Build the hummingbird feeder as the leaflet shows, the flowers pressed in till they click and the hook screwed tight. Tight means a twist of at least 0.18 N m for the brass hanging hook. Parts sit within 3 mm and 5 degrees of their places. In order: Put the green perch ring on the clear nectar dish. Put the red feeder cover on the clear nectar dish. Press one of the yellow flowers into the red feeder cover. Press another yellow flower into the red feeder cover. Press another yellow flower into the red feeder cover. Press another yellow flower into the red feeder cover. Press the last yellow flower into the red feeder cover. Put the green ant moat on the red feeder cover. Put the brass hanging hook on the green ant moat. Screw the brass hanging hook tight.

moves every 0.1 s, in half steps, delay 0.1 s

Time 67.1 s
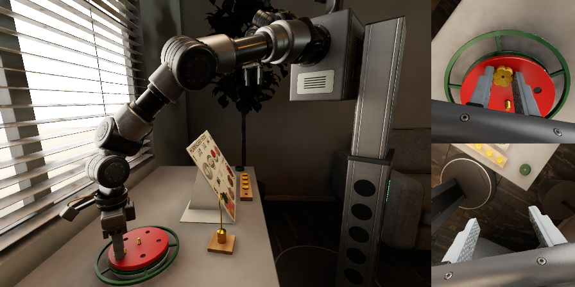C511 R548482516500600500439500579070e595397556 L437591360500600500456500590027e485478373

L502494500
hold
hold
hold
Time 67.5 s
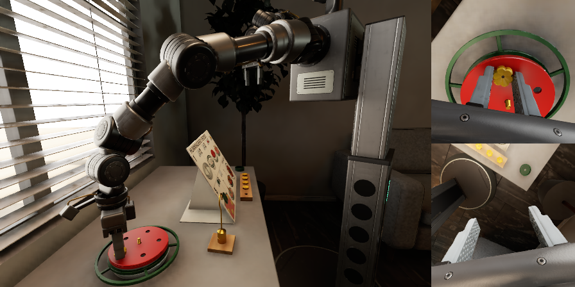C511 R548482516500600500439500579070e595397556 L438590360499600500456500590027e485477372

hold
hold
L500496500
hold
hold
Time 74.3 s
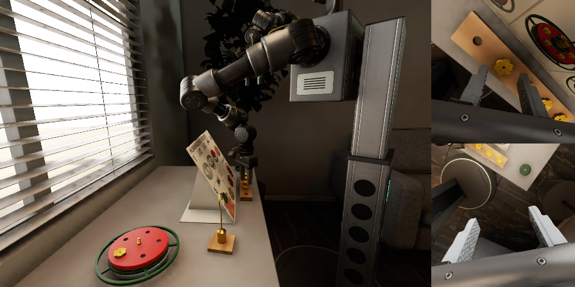C511 R548482516500600500439500579070e595397555 L531592465500600500456500590042e480492443

L500528502e507512497
L500522502
hold
hold
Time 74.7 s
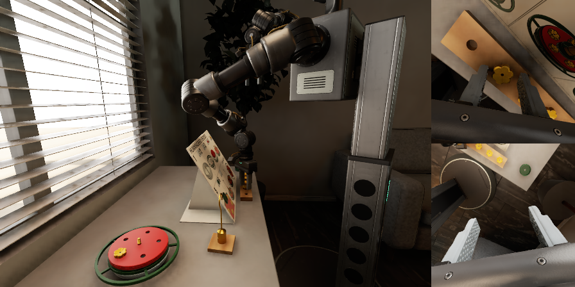C511 R548482516500600500439500579070e595397555 L531597465500600500456500590042e481495442

L500500500
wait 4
L502500500
hold
hold
hold
L500500498500500500460
L500500498500500500460
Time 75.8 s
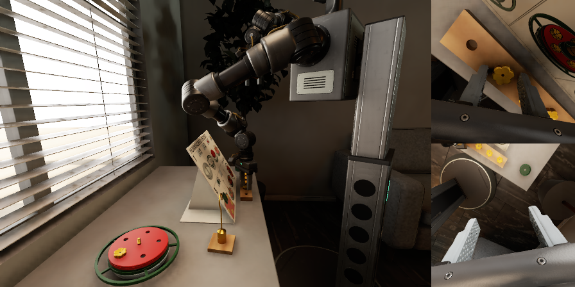C511 R548482516500600500439500579070e595397555 L531597465500600500456500590042e482496441

L500500500500500500460
L500500500500500500464
hold
hold
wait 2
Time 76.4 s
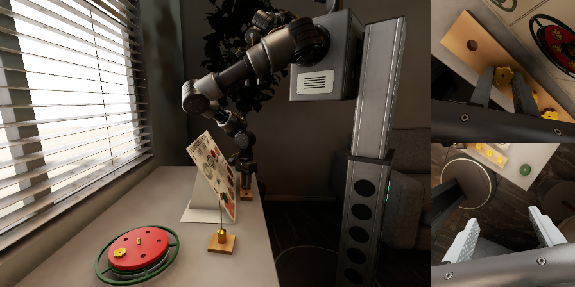C511 R548482516500600500439500579070e595397555 L531597465500600500456500590027e482496441

L500484500
L498460500
L492432488
L484416468
L472418441
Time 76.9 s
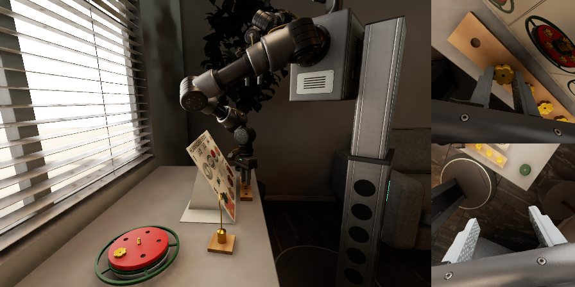C511 R548482516500600500439500579070e595397556 L530588464500600500456500590027e478488440

L459436415
L454458400
L452468393e490470330
L450470393
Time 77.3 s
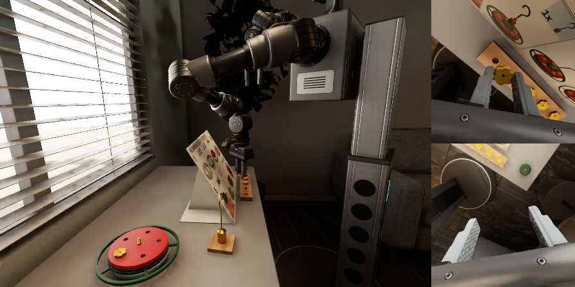C511 R548482516500600500439500579070e595397556 L523577450500600500456500590027e474481423

L450468393
L447466394
L445466394
L445468394
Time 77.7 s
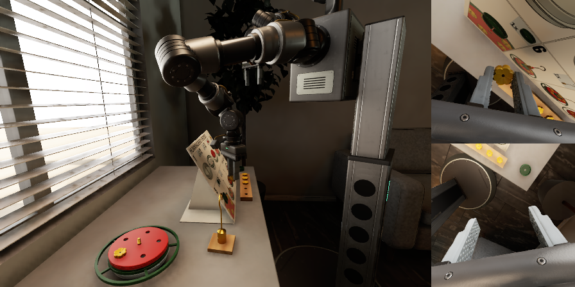C511 R548482516500600500439500579070e595397555 L513571429501600500456500590027e478472387

L447466394
L449468395
L449472395
L444478398
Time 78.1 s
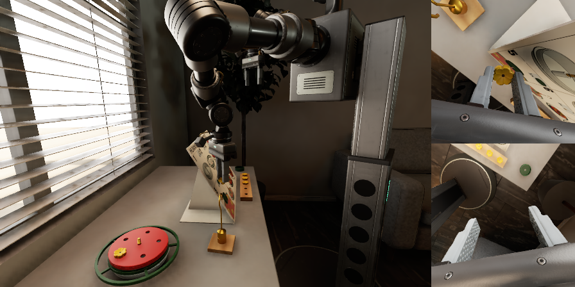C511 R548482516500600500439500579070e595397555 L503564408501600500456500590027e495463356

L436486400e585486430
L427498402e564494450
L422510407e541502472
L419524413
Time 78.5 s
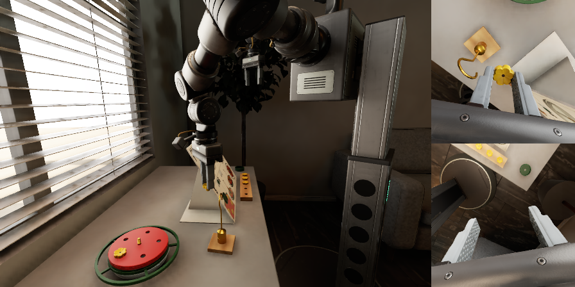C511 R548482516500600500439500579070e595397556 L489562386501600501456500590027e513460340

L417536422
L414546432
L413554440
L412560444
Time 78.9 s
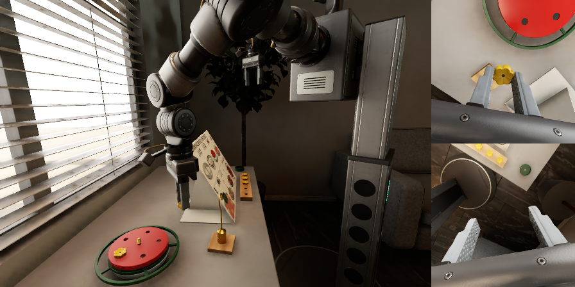C511 R548482516500600500439500579070e595397555 L474568372501600500456500590027e511460342

L411562448
L420556456
L435544467
L457530480
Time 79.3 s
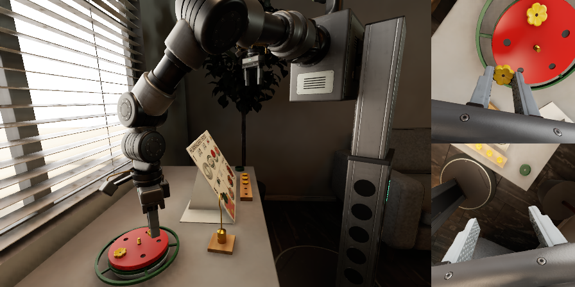C511 R548482516500600500439500579070e595397555 L458579362501600501456500590027e498463353

L481514492
L496504499500500502500
hold
hold
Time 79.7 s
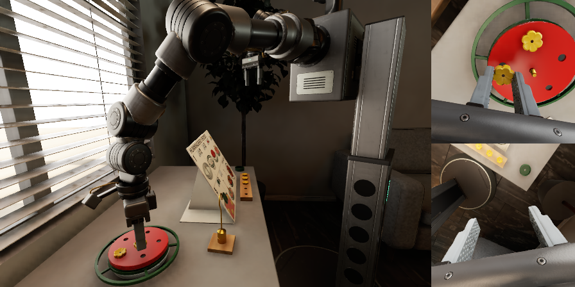C511 R548482516500600500439500579070e595397555 L452583359500600500456500590027e494466358

hold
hold
L500500502
L500500502
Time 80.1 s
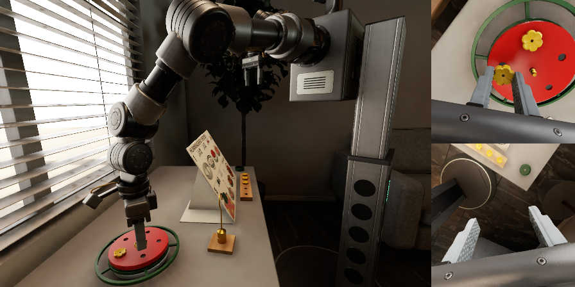C511 R548482516500600500439500579070e595397555 L452583359500600500456500590027e494466358

hold
hold
L502518500
L504534501e493522515
L504536501
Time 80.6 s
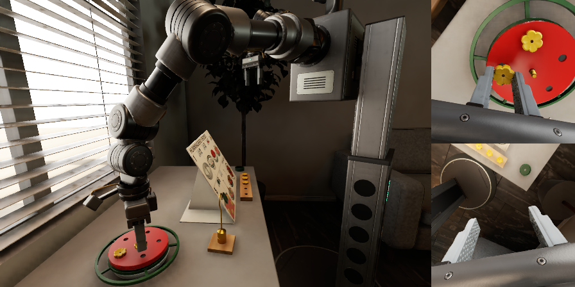C511 R548482516500600500439500579070e595397555 L452587359500600500456500590027e492468360

L502526500
L500520502
L502518502
L502512502
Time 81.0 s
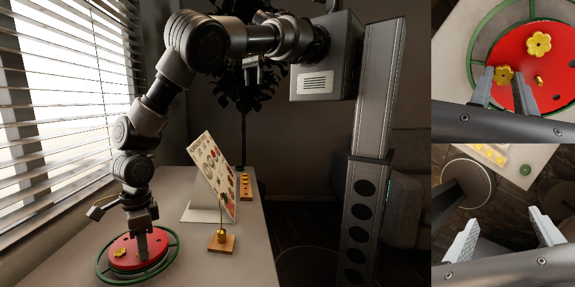C511 R548482516500600500439500579070e595397555 L452591359500600500456500590027e491471362

L502510502
L502502502
L499496504
hold
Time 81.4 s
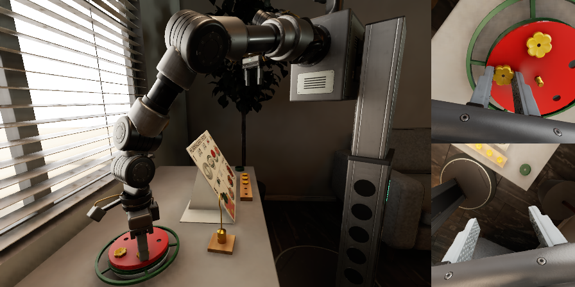C511 R548482516500600500439500579070e595397555 L452591359500600500456500590027e491471362

L500494502
L502496500
hold
hold
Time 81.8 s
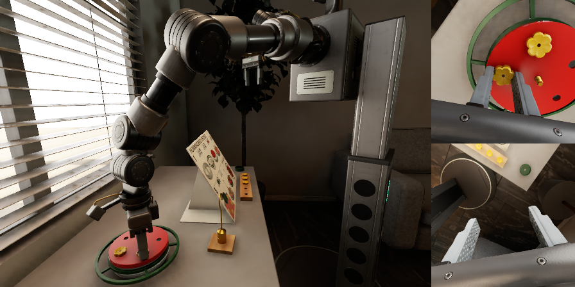C511 R548482516500600500439500579070e595397555 L452590359500600500456500590027e491470361

hold
L500502498
L500506498
hold
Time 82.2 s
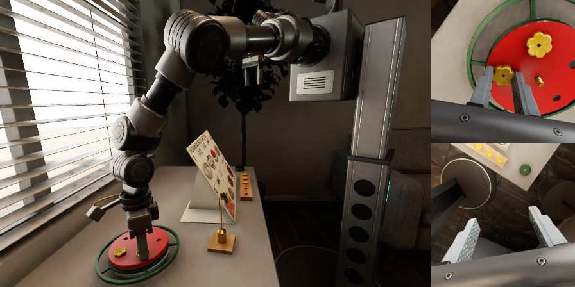C511 R548482516500600500439500579070e595397555 L452591359500600500456500590027e491471362

hold
hold
L502504500500500500515
hold
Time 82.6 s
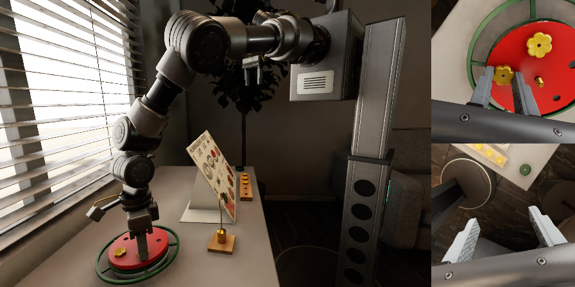C511 R548482516500600500439500579070e595397555 L452591359500600500456500590027e491471362

hold
hold
L500494500
L502470502
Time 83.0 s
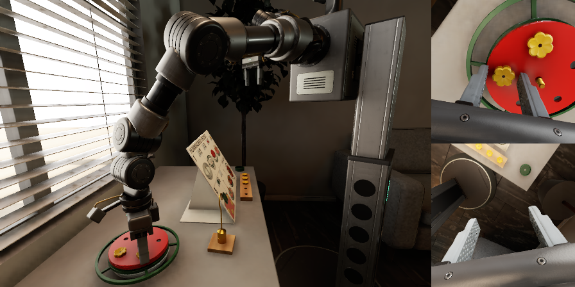C511 R548482516500600500439500579070e595397555 L452591359500600500456500590042e491471362

L502442509
L505426532
L510420559
L511420580
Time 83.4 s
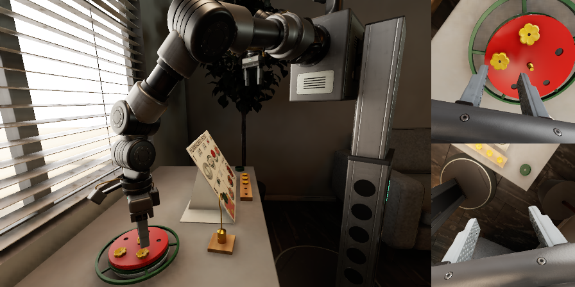C511 R548482516500600500439500579070e595397555 L453581363499600500456500590042e495466357

L511418590
L511418590
L511416590
L511420588
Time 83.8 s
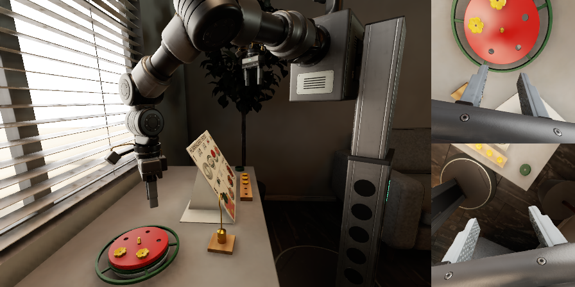C511 R548482516500600500439500579070e595397555 L455564380499600500456500590042e498461352

L511418590
L513418591
L515420589
L512442566
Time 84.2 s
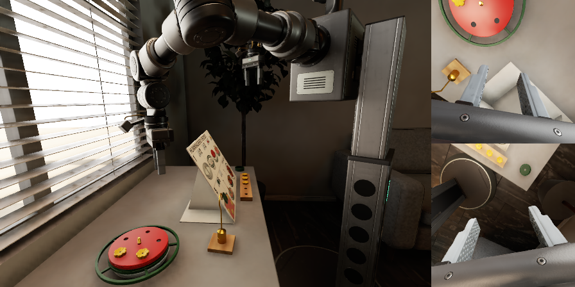C511 R548482516500600500439500579070e595397555 L457548397499600500456500590042e496460354

L509466541
L507482524
L506484522
L505484524
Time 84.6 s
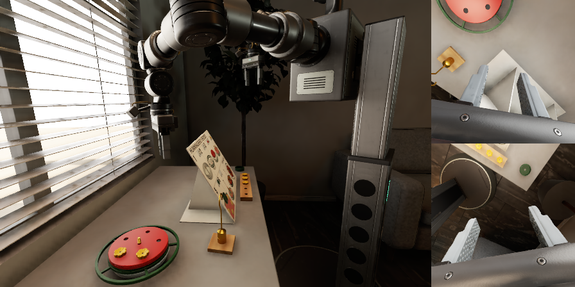C511 R548482516500600500439500579070e595397555 L459541405500600500456500590042e493459358

Re500500500 L507484524e489488512
L507484524e490484510
Re500500500 L505482524e491478512
L507480524e491480514
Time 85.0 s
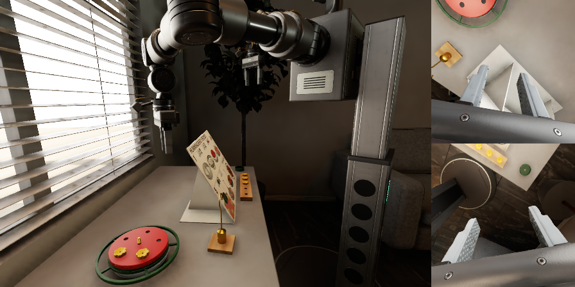C511 R548482516500600500439500579070e595397555 L460538410500600500456500590042e491458360

L515470544e483476523
L527456573e470464545
L540452597e462454559
L547456602e462450570
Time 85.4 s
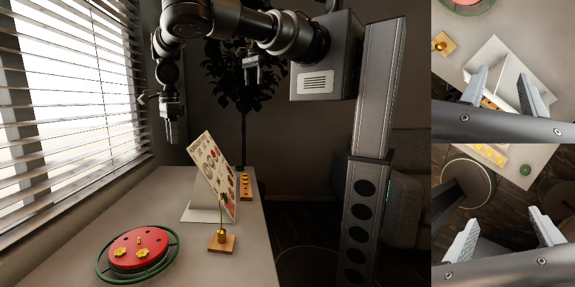C511 R548482516500600500439500579070e595397555 L465530423499600500456500590042e486450368

L556466602e463456576
L559474603e464454590
L563488604e467450597
L563494604e471450606
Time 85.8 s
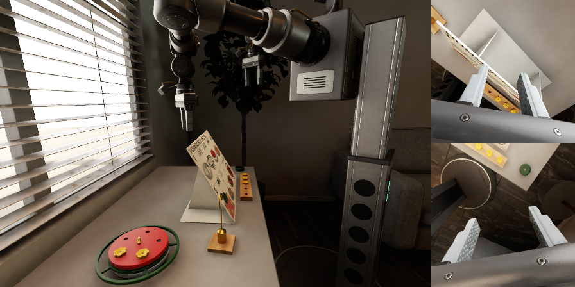C511 R548482516500600500439500579070e595397555 L476525443499600500456500590042e479440386

L566498602e476460611
L569502607e479470622
L571506606e485478626
L574510604e492486631
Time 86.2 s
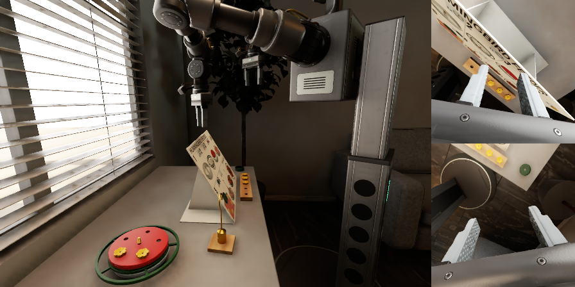C511 R548482516500600500439500579070e595397555 L487525461499600499456500590042e475435403

L577522597e498496631
L579538587
L579556570
L577572552e504562603
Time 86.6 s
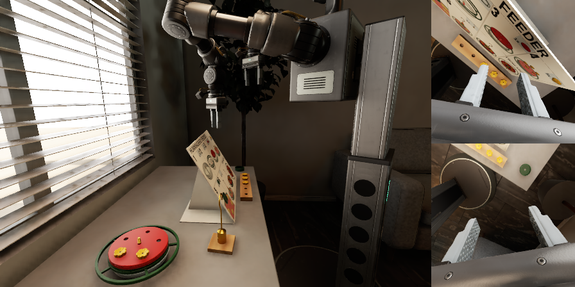C511 R548482516500600500439500579070e595397555 L502531479500600499456500590042e474434429

L567588531e502580582
L560600515e507588571
L551608499e508588555
L547608490e508596539
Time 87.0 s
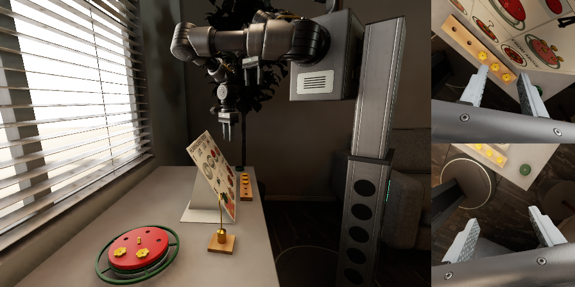C511 R548482516500600500439500579070e595397555 L516551485500600500456500590042e476452451

L546608486e510602529
L549612482e517606526
L547608484e522600523
L546604486e526596520
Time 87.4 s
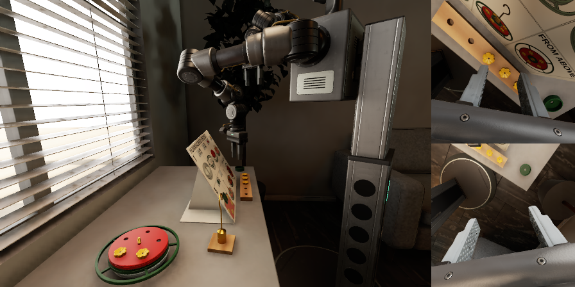C511 R548482516500600500439500579070e595397555 L524570482500600500456500590042e478467455

L539592488
L531570490
L518542494
L509518498
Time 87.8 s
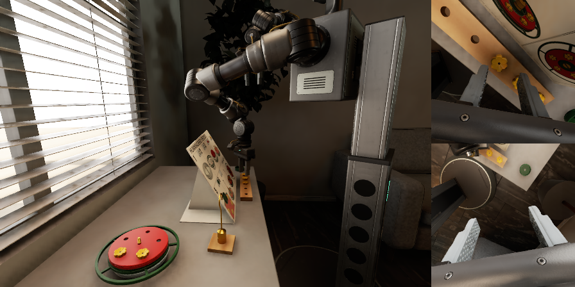C511 R548482516500600500439500579070e595397555 L532587480500600500456500590042e483484458

hold
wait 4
L500498498
hold
hold
